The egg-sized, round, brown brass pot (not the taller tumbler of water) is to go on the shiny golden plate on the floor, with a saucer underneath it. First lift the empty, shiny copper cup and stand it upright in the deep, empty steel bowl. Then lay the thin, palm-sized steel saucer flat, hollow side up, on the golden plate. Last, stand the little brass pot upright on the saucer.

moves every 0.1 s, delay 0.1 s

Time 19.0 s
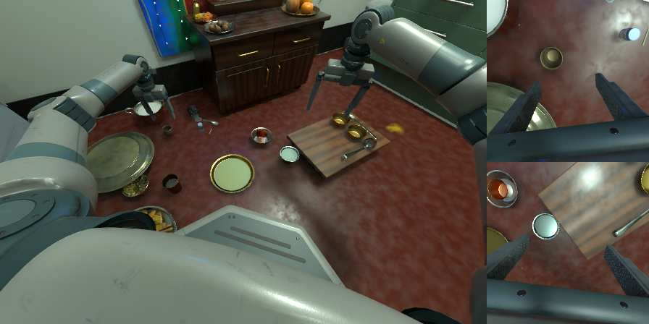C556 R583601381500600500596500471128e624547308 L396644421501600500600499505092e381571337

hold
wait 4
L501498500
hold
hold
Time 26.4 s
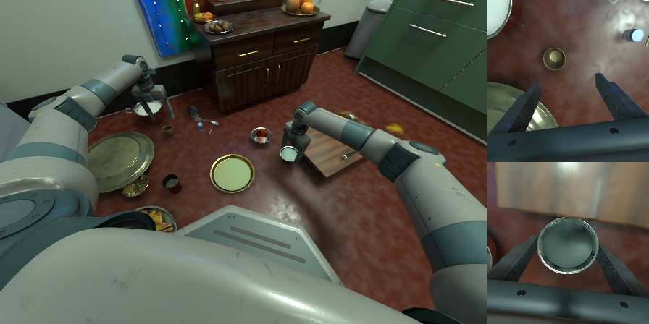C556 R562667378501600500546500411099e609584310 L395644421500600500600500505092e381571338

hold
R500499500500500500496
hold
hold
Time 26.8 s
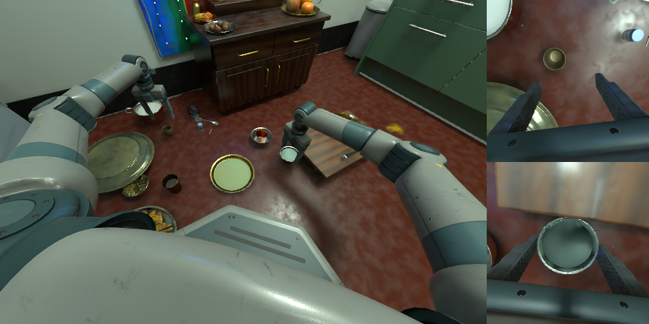C556 R562667378501600501546500411098e609584309 L395644421500600500600500505092e381571338

hold
R501497500
R501495500
R501491500
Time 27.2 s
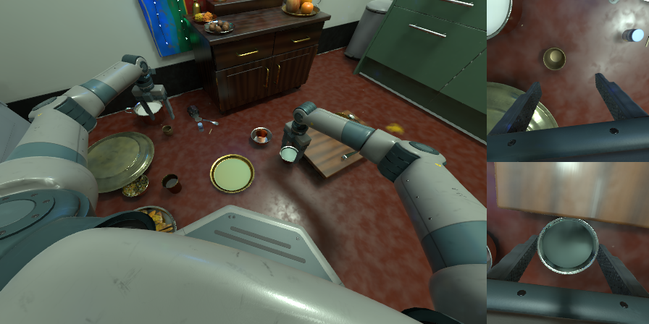C556 R562667378501600500546499411098e609584310 L395644421500600500600500505092e381571338

R500488499
R500485499
R500483499
R500483500
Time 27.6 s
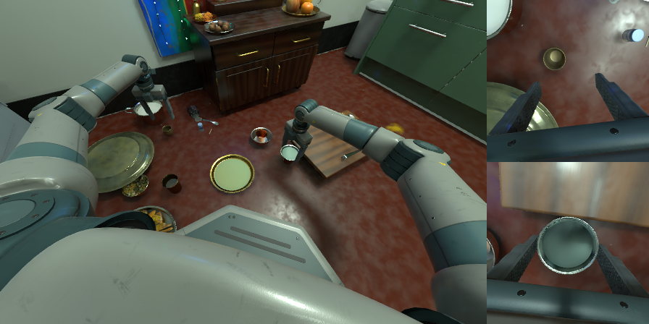C556 R562664378501600500546500411098e610582310 L395644421500600500600500505092e381571338

R500485500
R500489500
hold
R500497500
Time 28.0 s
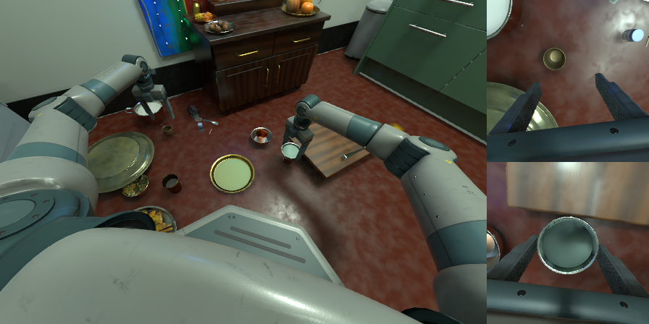C556 R562660378501600500546500411098e611580310 L395644421500600500600500505092e381571338

hold
hold
R496498499
R492498497501499501500
R485497495501498501500
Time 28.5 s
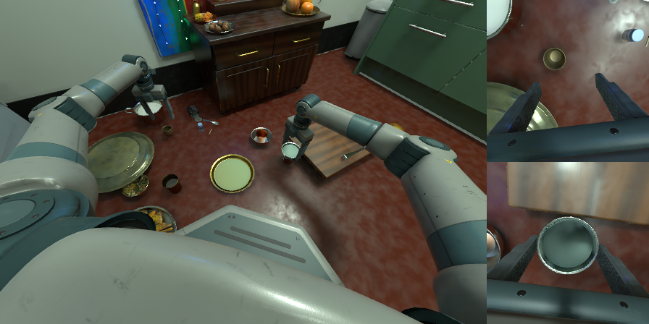C556 R561659378501600500546500411098e611580310 L395644421500600500600500505092e381571338

R478496494
R470496492500497500500
R464496491500496500500
R462497489500496500500
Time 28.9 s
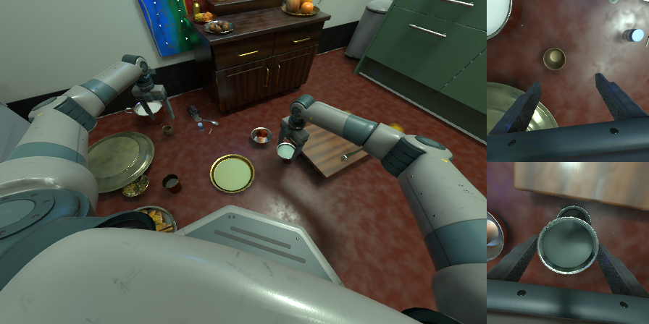C556 R554658376500600501548500412098e609580311 L395644421500600500600500505092e381571338

R460498489500496501500e480508507
R460499489500496501500
R460499489500496501500
R460499489500495501500
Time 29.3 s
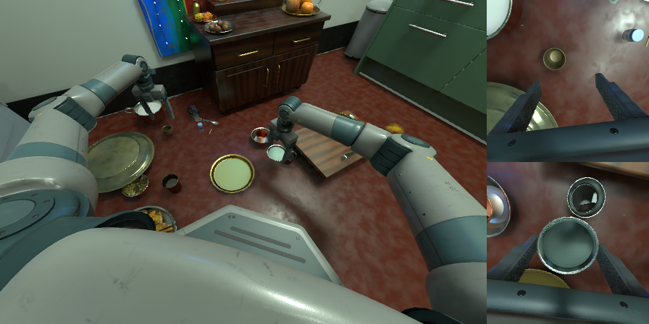C556 R542658373500600501552501415098e603581313 L395644421500600500600500505092e381571338

R461499489500495500500
R460500489500495500500
R458501489500495500500
R457502489500495500500
